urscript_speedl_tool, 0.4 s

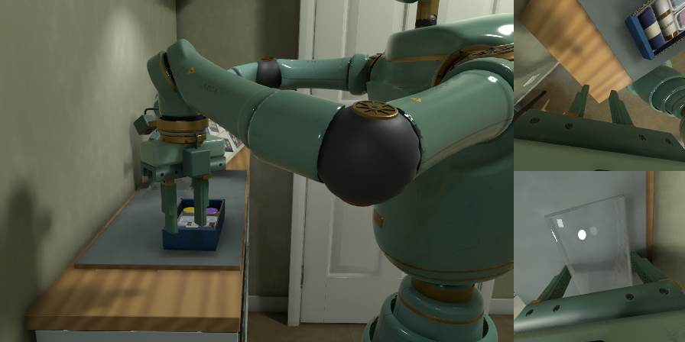R -220 324 1064, 0 100 0, -100 0 0, 102. L -100 232 568, 0 100 0, 78 0 63, 37. Base. Camera 349, 0 26 96, 100 -1 0

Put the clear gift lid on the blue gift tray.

speedl(in_tool([0.009, -0.008, -0.049, 0.00, 0.00, 0.00]), a=5) # right
rq_move(32) # right
speedl(in_tool([0.000, 0.000, 0.000, 0.00, 0.00, 0.00]), a=5) # left
rq_move(169) # left
set_base([0.000, 0.000, 0.000])
